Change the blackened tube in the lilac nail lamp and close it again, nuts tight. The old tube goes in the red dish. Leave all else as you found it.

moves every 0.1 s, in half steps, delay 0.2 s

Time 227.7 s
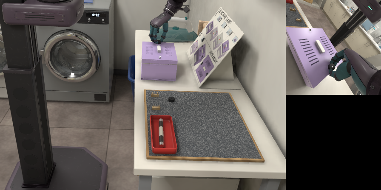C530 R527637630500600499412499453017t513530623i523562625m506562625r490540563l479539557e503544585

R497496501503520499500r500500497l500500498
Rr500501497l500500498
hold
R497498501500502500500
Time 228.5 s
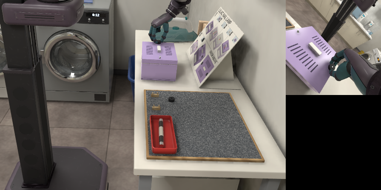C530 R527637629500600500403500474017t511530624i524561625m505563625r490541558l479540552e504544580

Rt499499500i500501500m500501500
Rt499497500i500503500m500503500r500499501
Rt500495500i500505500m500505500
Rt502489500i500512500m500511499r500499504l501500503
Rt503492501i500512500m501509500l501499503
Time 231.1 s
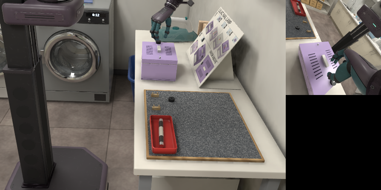C530 R529627612501600501427501432040t515520624i524575625m506574625r490540566l479539560e503529571

R516494325497362501500
R515504327497360501500
R513522330498358499500
R509542342498362499500
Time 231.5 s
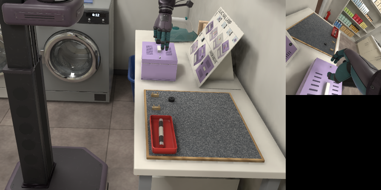C530 R532626583501600501495501400040t515520624i524574625m506574625r490540566l479539560e498515555

R504560357499370502500
R501572371499380502500
R500578380499384502500e453544359
R499582386502386501500e440570336
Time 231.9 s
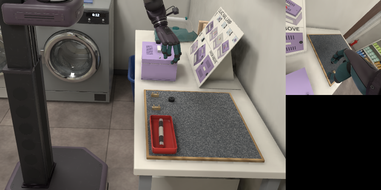C530 R535632557501600500565499424040t515520624i524574625m506574625r490540566l479539560e489506537

R496580396502400501500e432586339
R495576411500418500500e435588363
R495564441501446498500e453580405
R497552467501470498500e473564440
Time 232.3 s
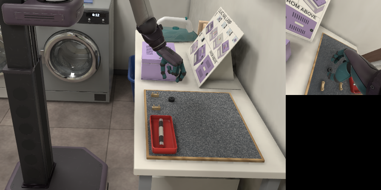C530 R536644538500600500597500478040t515520624i524575625m506574625r490540566l479539560e481514514

R498534487e487542468
Re496524486
hold
hold
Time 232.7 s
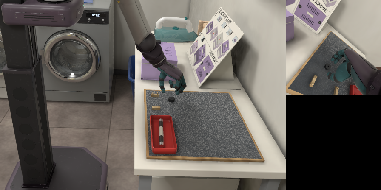C530 R536654531500600500600500501040t515520624i524574625m506574625r490540566l479539560e475524502

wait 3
R499498502
hold
hold
R504506505
R511516506
R511528506
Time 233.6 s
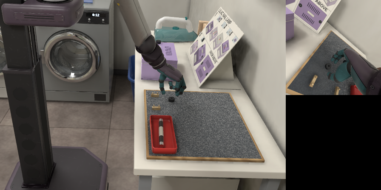C530 R536654531500600500600500502040t515520624i524574625m506574625r490540566l479539560e475525502

R509536505
R504534502
R502526501
R500516500
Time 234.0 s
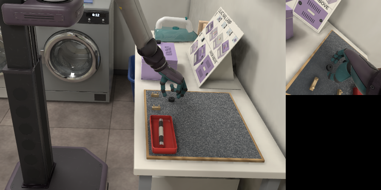C530 R538658531500600500600500502040t515520624i524574625m506574625r490540566l479539560e477529502

hold
R497502501
hold
hold
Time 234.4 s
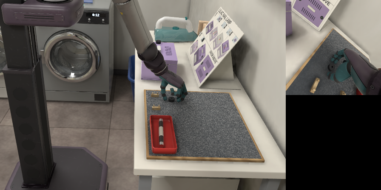C530 R538662531500600500600500502040t515520624i524574625m506574625r490540566l479539560e478533502

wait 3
R496500503
hold
hold
R497500501t500511500i500489500m500488500
hold
R497498501t500511500i500489500m500488500
R497496501t500502500i500499500m500498499
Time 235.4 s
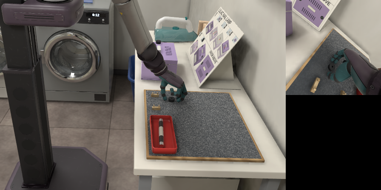C530 R538662531500600500600500502036t515522624i524572625m506573625r490540566l479539560e477533502

R497486501t501509498i499497499m500496498r500500498l500501498
R499472502t502517494i498493497m500492496r500500497l501500497
R500458500t502519493i499491497m499491496l501501497
R500448500t501519493i499490497m499489496r500500497l501501497
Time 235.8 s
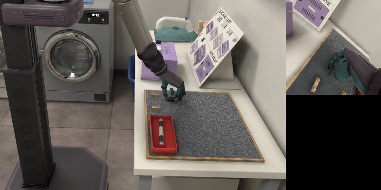C530 R538661531500600500600500502020t515529624i524564625m506565625r490540566l478539559e477532502

R497446501t501518494r500500497
R498448499l500500498
R497462501i498490497r500500497l500500498
R497476501
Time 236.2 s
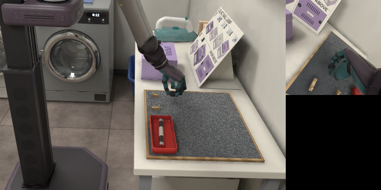C530 R538654531500600500600500501017t516532623i524564625m506564625r490540562l479540555e476525503

Rr500501497l500501498
hold
R500498500
Rr500501498l500501499
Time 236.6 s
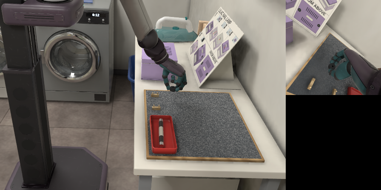C530 R538649531500600500600500502017t515531624i523564625m506564625r490540559l479540553e475520505

R499498502500498500500
R497496505500490500500
R494490511498478499500t500518494r500502499l500500499
R493482521500454500500
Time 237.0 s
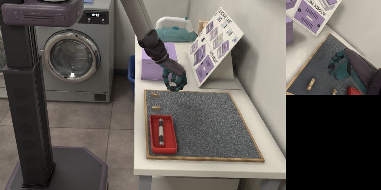C530 R538649531500600500600500502017t515531624i523564625m506564625r490542556l478542551e475520505

R489474533500428500500
R486464543500402500500
R485458549500382500500e437546435
R485454553500370500500e454558446
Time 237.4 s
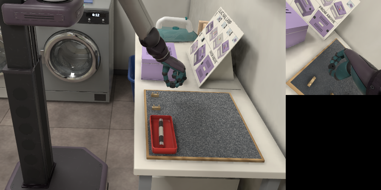C530 R537646536500600500595500530017t515531624i523563625m506564625r490543556l478542551e471520501

R486452556501364498500e481560467
R485450558501360498500e512558490
R482450559503360499500
R481448560502360501500
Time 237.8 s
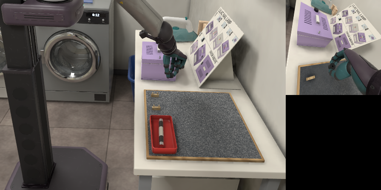C530 R535640544500600499552501585017t514531624i523563625m506564625r490543556l478542551e464528493

R482446563502360501500
R482448568501360503500
R482452568501360503500
R481460569499360502500
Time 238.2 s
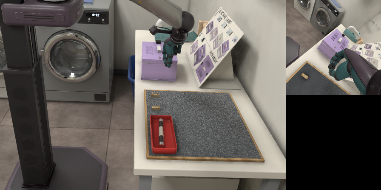C530 R533631554501600500477500597017t514531624i523563625m506564625r490543556l478542551e472534496

R481468569499360502500e588502608
R481474574499360502500e580502613
R482482576499360502500e573500618
R481488578499360502500e563494620
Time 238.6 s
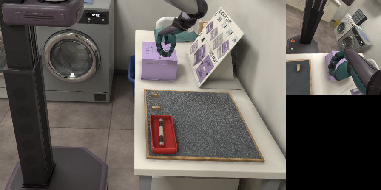C530 R530625565501600500415501552017t514531624i523563625m506564625r490543556l478542551e486534511

R481494578499364502500e553492617
R483502570499378502500e543494607
R487510559497400501500e530500584
R492520536498434499500
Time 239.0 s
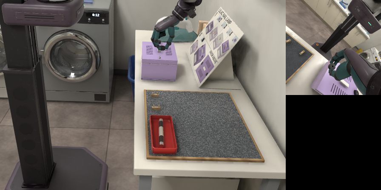C530 R528624577500600501403501478017t514531624i523563625m506564625r490543556l478542551e497533529

R493526517500464500500
R495522504500486500500
hold
R498504499
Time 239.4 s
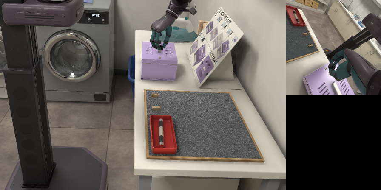C530 R527627583500600500417500444017t514531624i523563625m506564625r490543556l478542551e501534540

R498500499
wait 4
R499498497
hold
hold
R499508497
R500518496
R500530496
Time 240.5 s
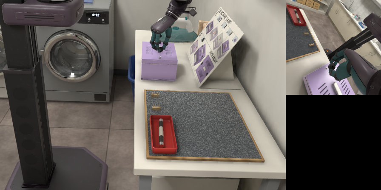C530 R527628583500600500418500443017t514531624i523563625m506564625r490543556l478542551e501535540

R499534497
R499532497
R496526498
R496520498
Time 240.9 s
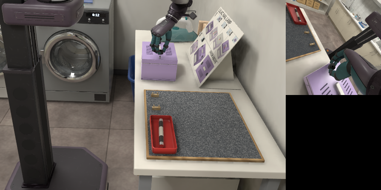C530 R527632582500600500418500443017t514531624i523563625m506564625r490543556l478542551e502537541

R498514499
R499510497t503518494
hold
hold
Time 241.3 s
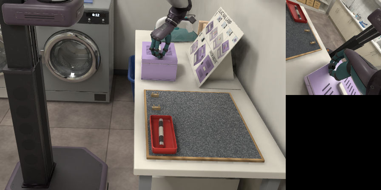C530 R527636583500600500418500443017t514531624i523563625m506564625r490543556l478542551e502539542

R499500497500510500500
R499500497500522500500
R497500496500546500500e496518478
R497502496501572498500
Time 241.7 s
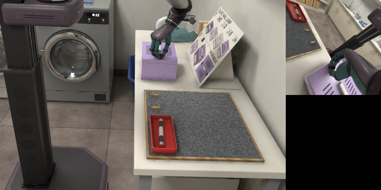C530 R527637583500600500416500445017t514531624i523563625m506564625r490543556l478542551e502540542

R497502496501602498500
R497502494501628498500
R497502494500642500500e461514402
R498502495502650501500
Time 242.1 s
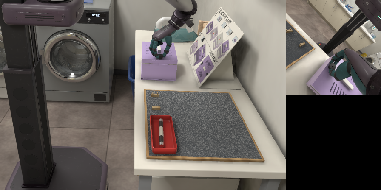C530 R527637583501600500401501484017t514531624i523563625m506563625r490543556l478542551e501542537

R497502496502652501500
R497502496502654501500
R496500495502654501500e421472392
R496500495503654499500
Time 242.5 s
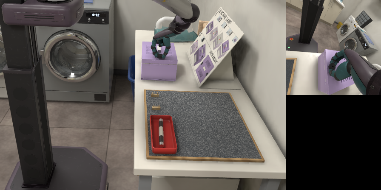C530 R527637582501600499421501561017t514531624i523563625m505563625r490543556l478542551e494542521

R496500495503654499500
R495500497503654499500
R496502500503654499500
R495502502503654499500
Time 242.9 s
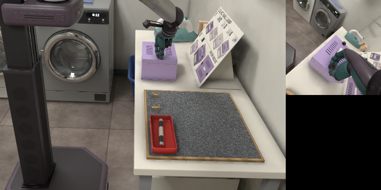C530 R526637582500600499494501600017t514531624i524563625m505564625r490543556l478542551e482535506

R495500502503654499500e547356668
R496500500501654498500t504519494m500492497e555384699
R497500496499652497500
R496500495495646497500e542452693
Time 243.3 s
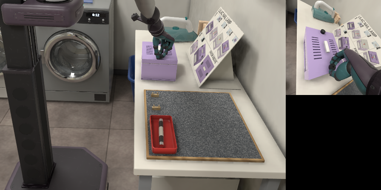C530 R526637583498600501572500570017t512530624i523561624m505563625r490543556l478542551e483513517

R497500496494642499500t506521493i499493498
R497500496494640499500e526494652
R496500498496642500500
R496500498497644501500
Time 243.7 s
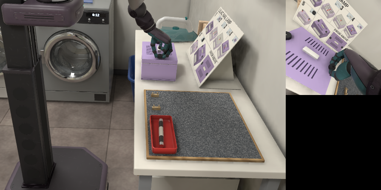C530 R526637583500600502600500495017t513530624i523562624m505563625r490543556l478542551e490503547

R496500498497646501500e522534566
R496500498497648501500
R496500498499652502500
R496502498499652502500
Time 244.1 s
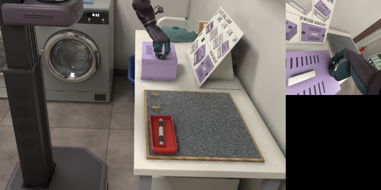C530 R527637583501600501566500425017t514530624i524562624m505562624r490543556l478542551e493505564

R496502498501654503500
R498502499501654503500
R498500499501654503500
R499500497502652501500
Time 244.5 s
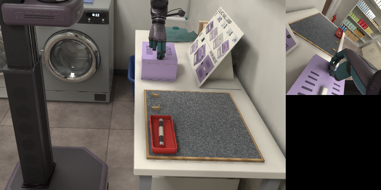C530 R527637583501600500487500401017t514530624i524562625m505562624r490543556l478542551e498514566

R499500497502652501500
R498502495502652501500e511560404
R498500495502642501500t505520493i498491497e501566374
R498500495502624501500e491566364
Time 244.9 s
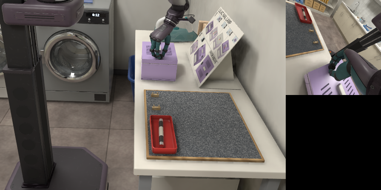C530 R527637583501600499417501444017t514530624i524562625m505563625r490543556l478542551e501523560

R498500495502592501500
R498500495502554501500
hold
hold
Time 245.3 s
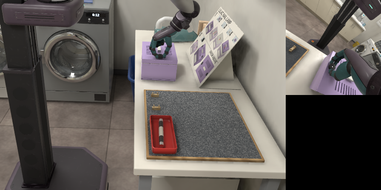C530 R527637582500600500400500506017t514531623i523563625m505563625r490543556l478542551e501532541

R497500496500504500500
hold
hold
R497500496500500500500t504515496i499493498m501494498
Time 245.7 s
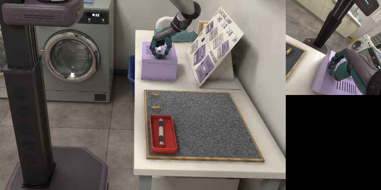C530 R527637582500600500401500512017t514531623i523563625m505563625r490543556l478542551e500533538

R499500497500496500500t501505499i500498500m500498500
R499494497500480500500t500499500i500501500m500501500
R499490497500460500500t500497500i500503500m499503500
R498486499500430500500t500495500i500505500m500505500
R498486499500404500500t501490500i500510500m500510500r500498504l501499504
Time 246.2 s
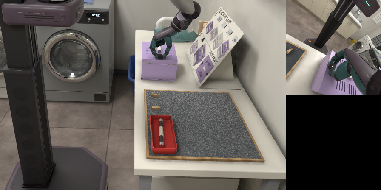C530 R527637582500600500400500507020t514529624i524564625m505565625r490543556l478542551e500533539

R497490501500380500500t501492500i500508500m501509499l500499503
R498494499498362499500m501505500r500498507l501498506
R498496499498352499500r500500504l500499503
R498496499498348499500t500500501r500500504
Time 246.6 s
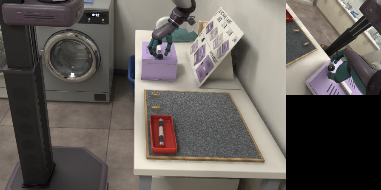C530 R527635582500600500411500455039t515520624i524573625m506574625r490541559l478540554e502531546

R497496501498346499500l500500502
R497498501498346499500r500500502
R496498500497346501500r500500502e479444500
R496498500499346502500l501500502
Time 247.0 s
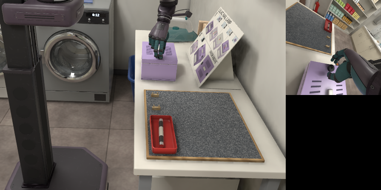C530 R527635582501600500476500403040t515520625i524574625m506575625r490541564l478539557e501523553

R496496500500346500500r500499501
R496496500500346500500
R495496502500346500500e462448444
R492498502500346500500
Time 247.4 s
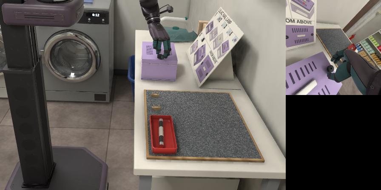C530 R527635582500600500558500419039t515520625i524574625m506575625r490541566l479539560e497514552

R490498502500346500500e457472402
R489498499502346501500e452486386
R489498499502346501500e449504371
R490498497502346501500e449528362
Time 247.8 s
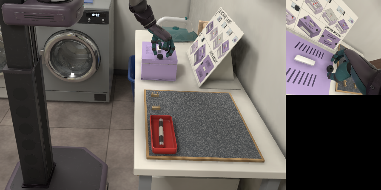C530 R528634583500600500600500492039t515520625i524574625m506575625r490540566l479539560e491506542

R492498494500346500500
R494500490500346500500
R496500486500348500500e474600391
R499500486500348500500e497608428
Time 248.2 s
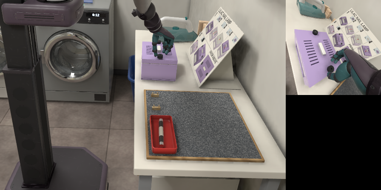C530 R527634584500600500571500571039t515520625i524574625m506575625r490540566l479539560e484508523

R499498488502348501500e523602474
R500498491502348501500
R498496495502346501500
R499496497501346503500
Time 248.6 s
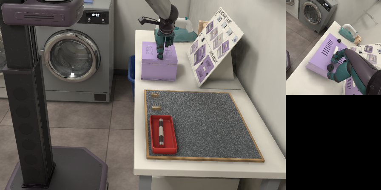C530 R526634583501600499492501600039t515520625i524574625m506575625r490540566l479539560e482524510

R498496499501346503500
R497496501498348504500
R497498501498348504500
R497500501498350504500
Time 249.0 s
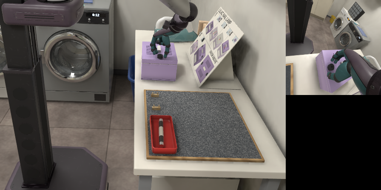C530 R526634582502600500419501558039t515520625i524574625m506575625r490540566l479539560e492534520

R500502500498360504500e535506596
R500506500497376501500
R500508500497404501500
R498508499497430501500
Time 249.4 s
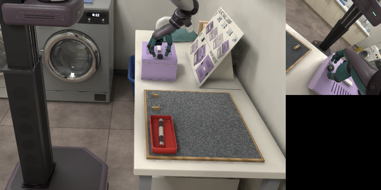C530 R526635582500600501402501480039t515520625i524574625m506575625r490540566l479539560e500536537

R498504499497460501500
R498502499500480500500
hold
R498500499500498500500
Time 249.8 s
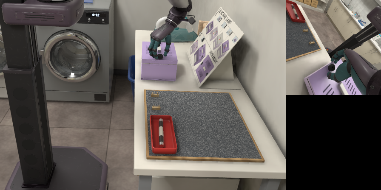C530 R527636582500600500416500445039t515520625i524574625m506575625r490540566l479539560e502535544

hold
hold
Rt500513499i500489500m500488500
R497498501500504500500
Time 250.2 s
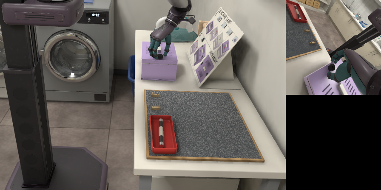C530 R527636582500600500418500443039t515520625i524574625m506575625r490540566l479539560e502535545

R497498501500514500500t500512500i500489500m500488500
R498500499500528500500t500501499i500502500m500501499
R496500498500550500500t501508497i499500499m500499498r500500498l500500498
R496502498500576500500t502516494i499496498m500495496r500500497e492520460
